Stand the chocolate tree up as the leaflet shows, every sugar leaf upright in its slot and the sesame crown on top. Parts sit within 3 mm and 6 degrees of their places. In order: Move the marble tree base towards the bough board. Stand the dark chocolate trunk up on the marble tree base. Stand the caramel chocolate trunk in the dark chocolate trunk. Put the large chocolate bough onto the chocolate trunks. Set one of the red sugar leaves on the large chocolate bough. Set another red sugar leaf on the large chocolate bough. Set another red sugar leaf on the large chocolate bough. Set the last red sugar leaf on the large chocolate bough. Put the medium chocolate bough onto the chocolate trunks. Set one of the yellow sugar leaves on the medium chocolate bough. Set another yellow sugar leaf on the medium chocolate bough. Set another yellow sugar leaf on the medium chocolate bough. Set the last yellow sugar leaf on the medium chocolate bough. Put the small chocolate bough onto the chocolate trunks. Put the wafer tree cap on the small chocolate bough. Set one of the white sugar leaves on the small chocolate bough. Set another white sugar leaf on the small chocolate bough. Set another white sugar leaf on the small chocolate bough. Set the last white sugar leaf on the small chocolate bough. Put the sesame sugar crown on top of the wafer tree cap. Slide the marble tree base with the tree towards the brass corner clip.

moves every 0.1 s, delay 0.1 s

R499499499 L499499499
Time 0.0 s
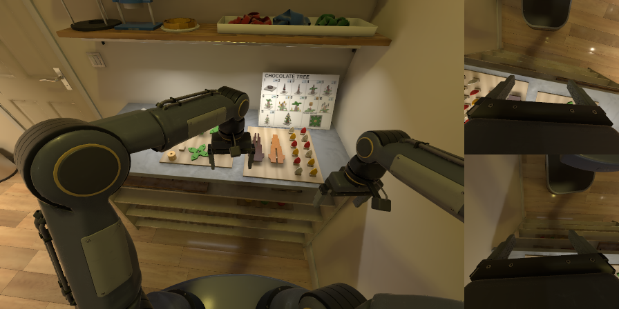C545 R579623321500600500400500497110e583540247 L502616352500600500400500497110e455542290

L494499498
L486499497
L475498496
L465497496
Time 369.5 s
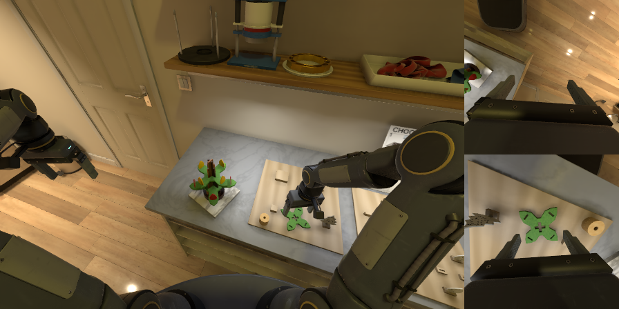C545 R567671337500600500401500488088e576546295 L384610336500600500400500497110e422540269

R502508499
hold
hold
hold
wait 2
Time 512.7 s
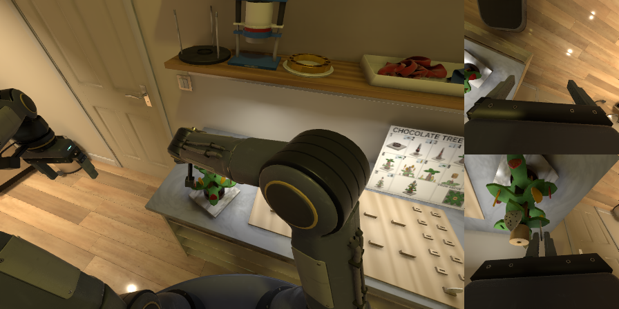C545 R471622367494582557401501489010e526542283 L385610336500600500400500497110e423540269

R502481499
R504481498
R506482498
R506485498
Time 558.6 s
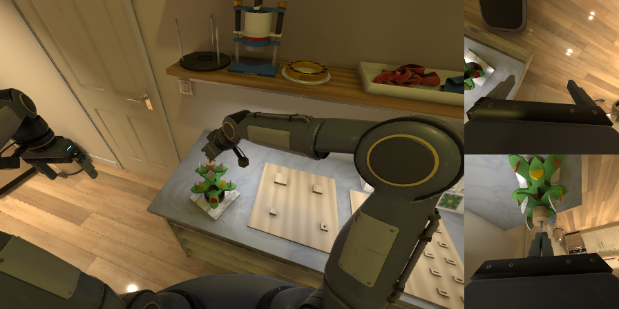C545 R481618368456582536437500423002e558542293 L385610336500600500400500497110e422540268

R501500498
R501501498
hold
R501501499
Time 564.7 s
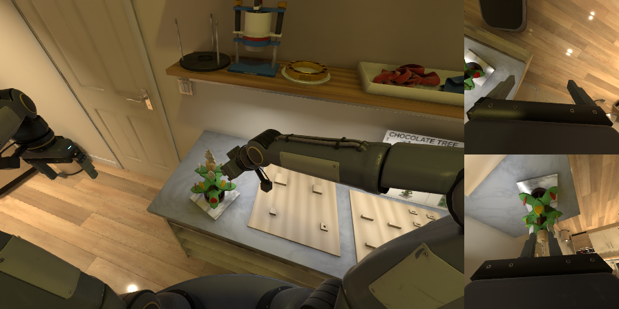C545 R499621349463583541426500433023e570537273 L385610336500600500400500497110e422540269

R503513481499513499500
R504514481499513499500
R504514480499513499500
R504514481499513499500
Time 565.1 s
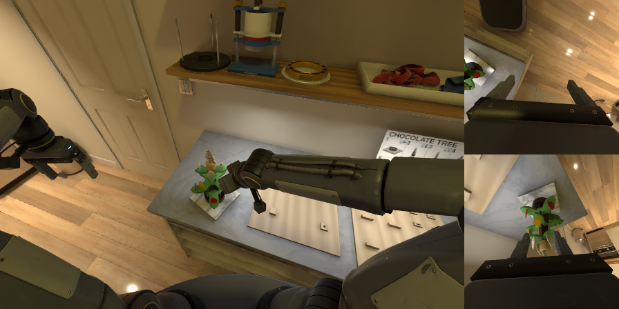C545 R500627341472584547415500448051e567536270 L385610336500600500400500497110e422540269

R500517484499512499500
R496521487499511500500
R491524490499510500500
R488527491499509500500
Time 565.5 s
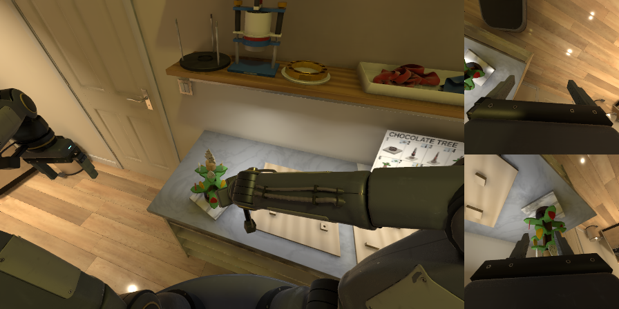C545 R500633336480585549408501462051e561535270 L385610337500600500400500497110e422540269

R486528492500509500500
R486528492500509500500
R486529492499509500500
R486530493499508500500
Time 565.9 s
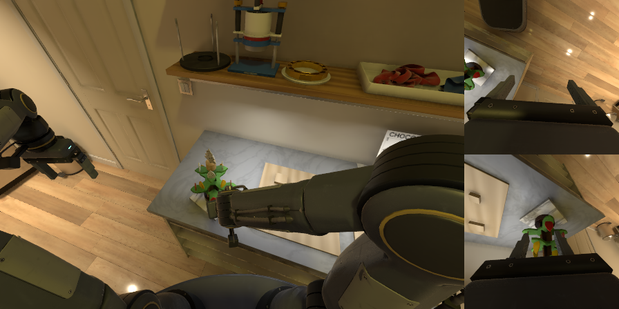C545 R494645332487585551403501474051e542536272 L385610336500600500400500497110e422540269

R487530493499508500500
R488531493499508500500
R490529496500507501500
R493530501500505501500
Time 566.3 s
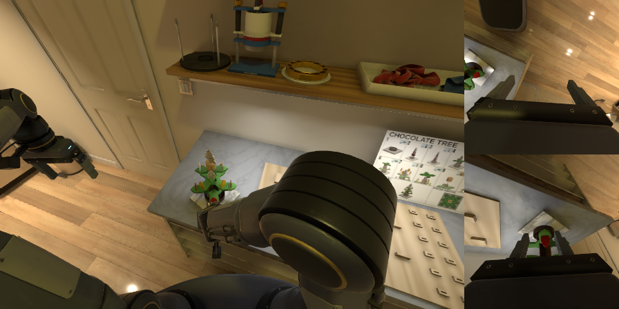C545 R487660330495586551401501487051e516543271 L385610336500600500400500497110e423540269

R497530506
R499530510
R499530512
R500529512
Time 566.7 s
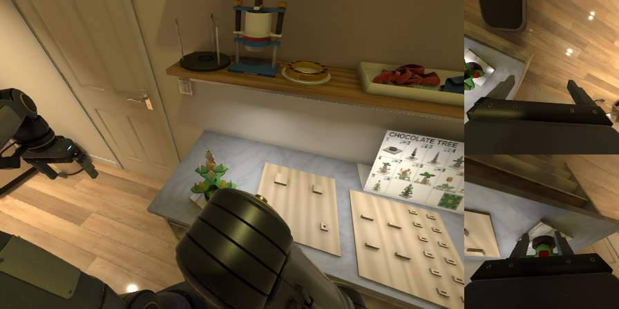C545 R486673333496586551400501491051e496556266 L385610336500600500400500497110e423540269

R500522509
R499513506
R500505503
hold
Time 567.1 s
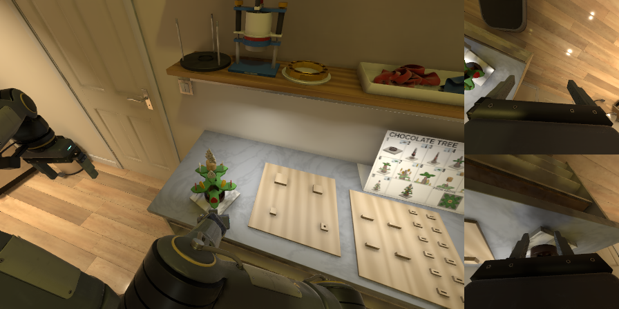C545 R485682337496586551400500491051e486568262 L385610337500600500400500497110e423540269

hold
hold
hold
R501501499
R501502500
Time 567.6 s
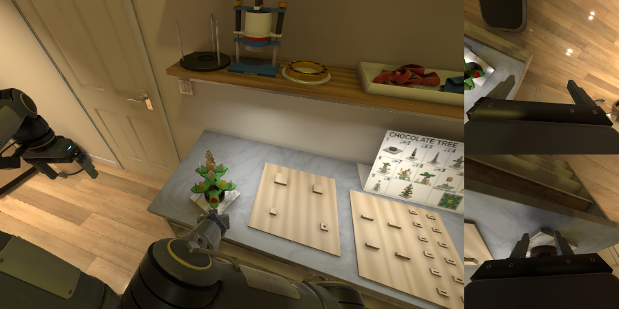C545 R485682337496586551400500491051e485568262 L385610337500600500400500497110e423540269

R501502501
R501503502
R502504501
R502503501
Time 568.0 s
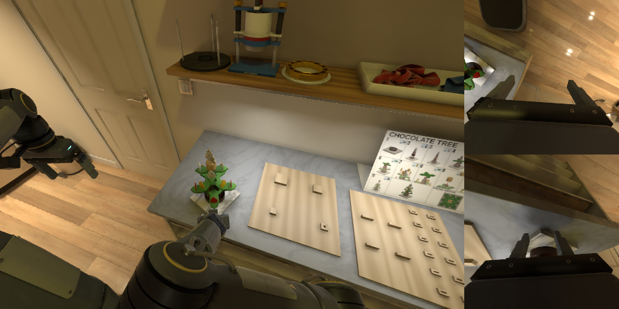C545 R485684338496586551400501491051e483571261 L385610337500600500400500497110e423540269

R501503501
R501504501
R502504501
R501503501
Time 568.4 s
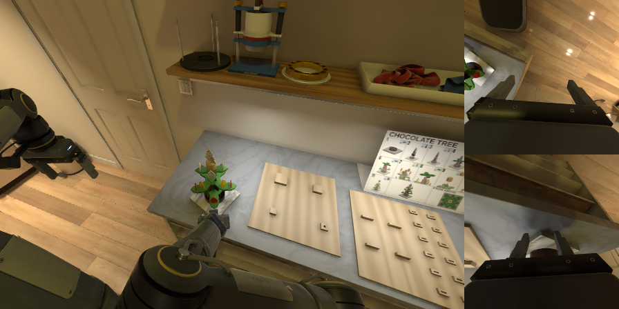C545 R485686339496586551400501491051e482573261 L385610337500600500400500497110e423540269

R501503501500499500500
R501503501
R501502501
R501502502
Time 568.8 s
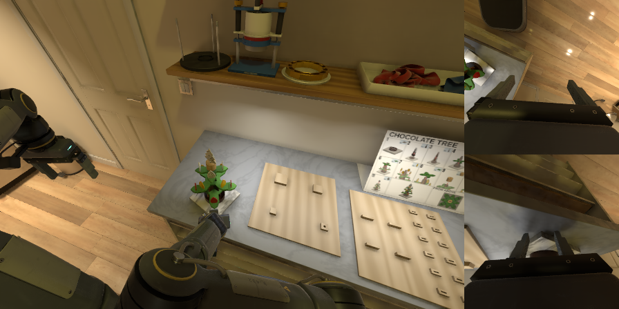C545 R485687339495586551401501490051e480575261 L385610337500600500400500497110e423540269

R501502503
R500501503
R500500503
R500499503
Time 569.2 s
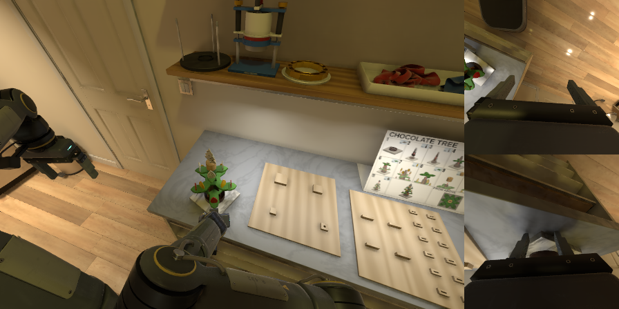C545 R485688341495586551401501490051e480576263 L385610337500600500400500497110e423540269

R500499504
R501499503
R501499502
hold
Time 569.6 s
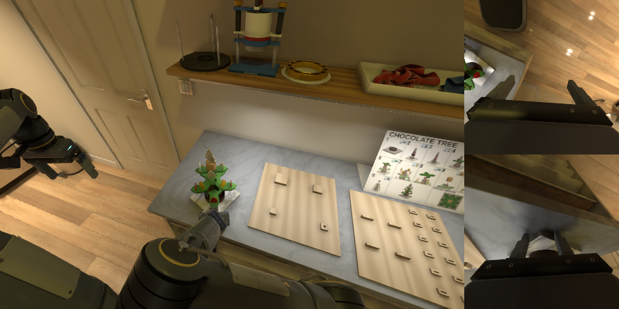C545 R485688342495586551401501490052e481575265 L385610337500600500400500497110e423540269

R501500499
hold
hold
R501499500
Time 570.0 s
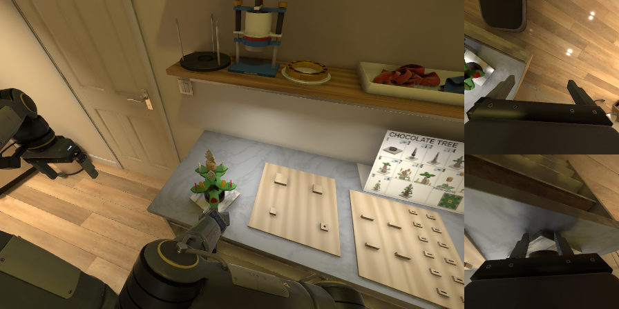C545 R485688342495586551401501490052e480576264 L385610337500600500400500497110e423540269

hold
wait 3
R501499502
R502499504
R502499506
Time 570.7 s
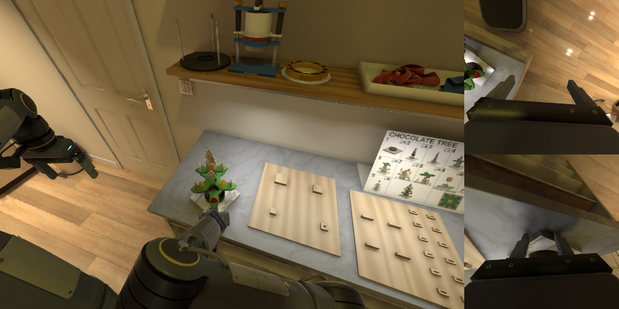C545 R485688343495586550401501489052e481575266 L385610337500600500400500497110e423540269

R502499507
R501499507
R501499507
R502499508
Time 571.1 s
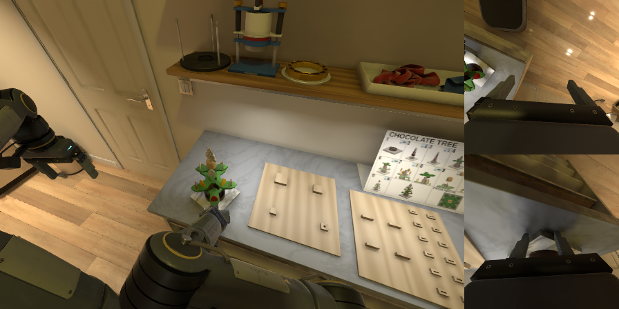C545 R485688345495586550401500489052e481575268 L385610337500600500400500497110e423540269

R502499507
R502500508
R502500507
R502499507
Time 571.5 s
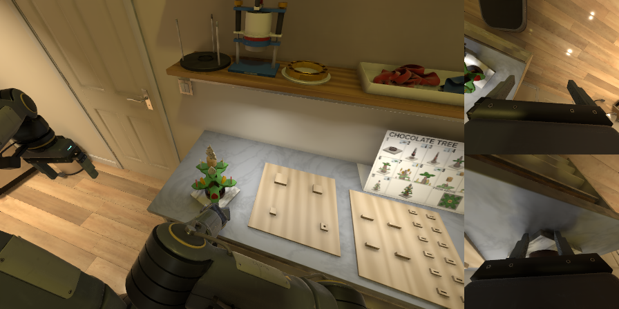C545 R485688347495586550401500489052e482575270 L385610337500600500400500497110e423540269

R502499507
R502499508
R502500506
R502500506
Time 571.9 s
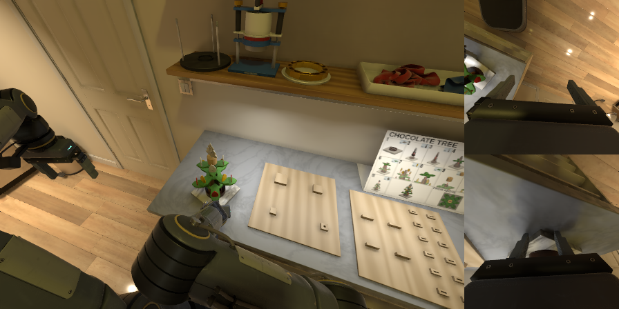C545 R485688349495586550401501489052e483574273 L385610337500600500400500497110e423540269

R502500506
R502500508
R501500507
R501500507
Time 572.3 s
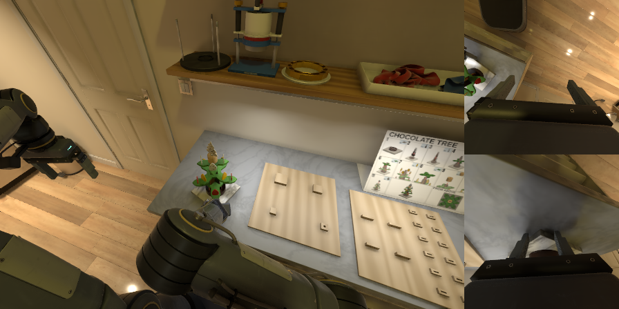C545 R486688352495586551401501489052e484574276 L385610337500600500400500497110e423540269

R501500507
R501500508
R502499507e500502504
R502499507
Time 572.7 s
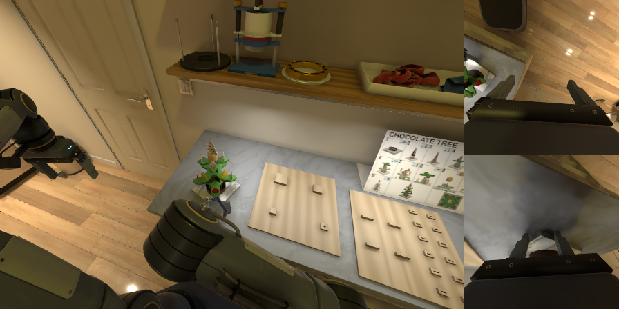C545 R486688354495586550401500489052e485573279 L385610337500600500400500497110e423540269

R502499506
R502500507
R502500506
R501499504
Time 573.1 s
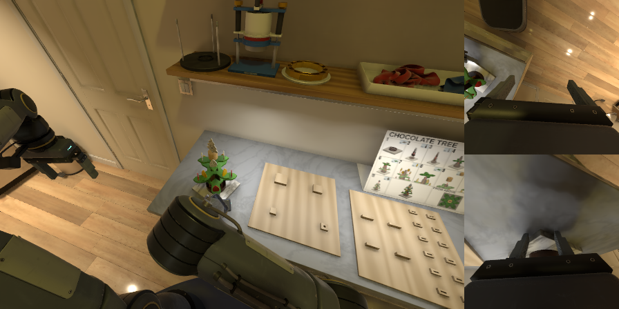C545 R486688356495586550401500489052e486573281 L385610337500600500400500497110e423540269

R501499503
hold
hold
hold
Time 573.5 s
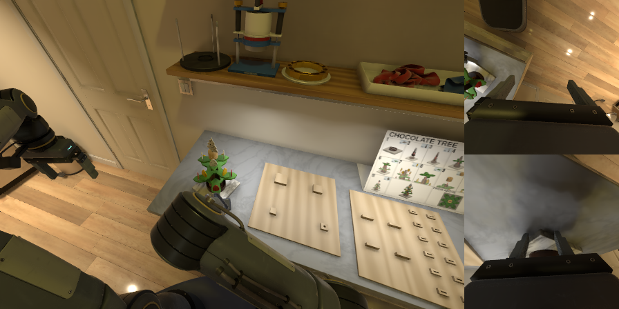C545 R486687357495586550401500489052e487572282 L385610337500600500400500497110e423540269

hold
R501500502
R501500503
R501500505
R502500508
R502500508
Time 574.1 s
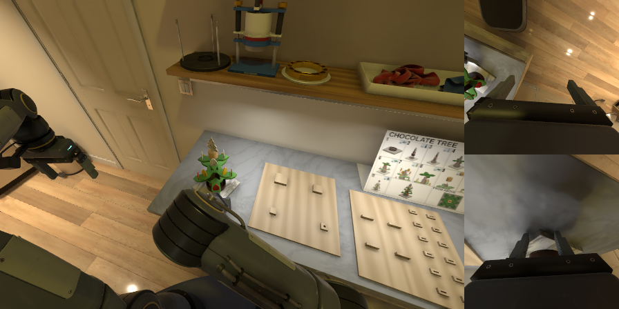C545 R486688358495586550401500489052e488572284 L385610337500600500400500497110e423540269

R502500507
R502500507
R502500507
R502500507
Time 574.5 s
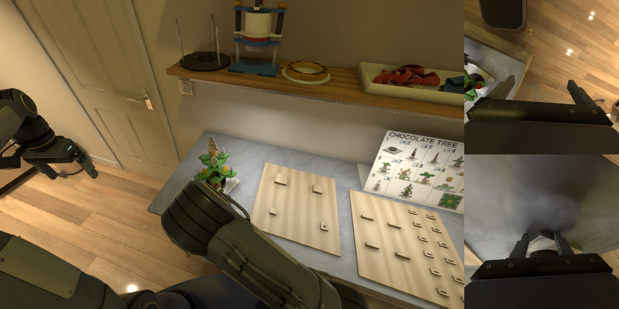C545 R486688361495586551401501489052e490571288 L385610337500600500400500497110e423540269

R502500506
R501500507
R501499509
R501499508e508499511
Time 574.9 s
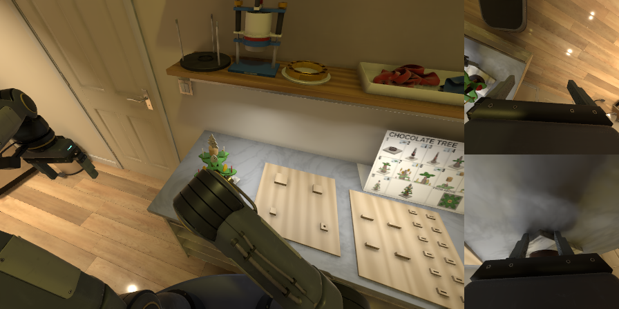C545 R486688363495586550401501489052e495569295 L385610337500600500400500497110e423540269

R502500507e504501506
R501500506
R502499507e509499511
R501499508
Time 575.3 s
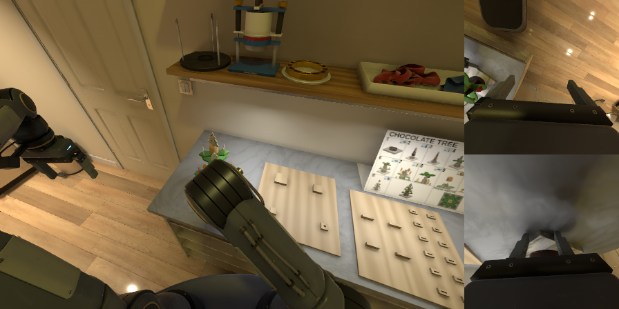C545 R486687365495586550401501489052e498569298 L385610337500600500400500497110e423540269

R501499508e509499512
R501499507
R501499508
R501499508
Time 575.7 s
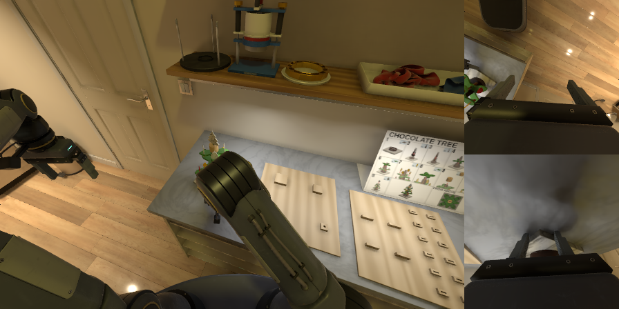C545 R486688368495586550401501489052e502569302 L385610337500600500400500497110e423540269

R501499507
R501499507
R502499507
R501499508
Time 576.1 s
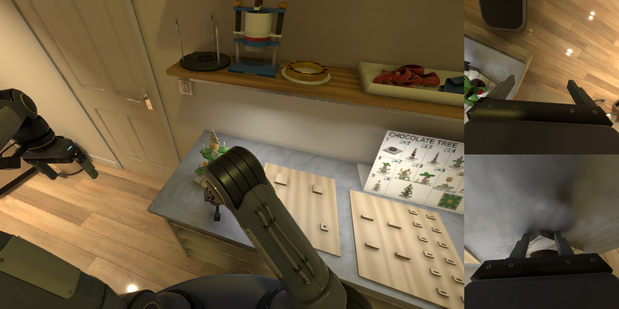C545 R487688370495586550401501489052e505569305 L385610336500600500400500497110e423540269

R501499507
R501499507
R502499506
R502499507
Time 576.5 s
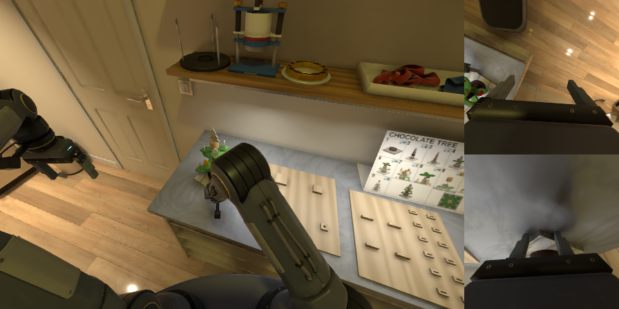C545 R487688372495586550401501489052e507569308 L385610336500600500400500497110e423540269

R501498507
R501498507
R501498508
R501499507
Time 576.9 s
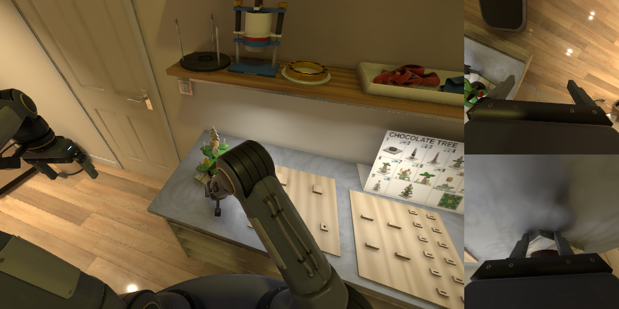C545 R487688375495586550401501489052e510569311 L385610336500600500400500497110e423540269

R501499508
R501499507
R501499507
R501499508
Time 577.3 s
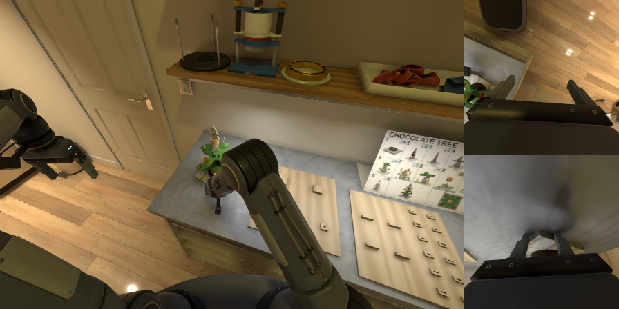C545 R487688377495586550401501489052e512570313 L385610336500600500400500497110e423540269

R501499508
R501499507
R501499506
R501499507
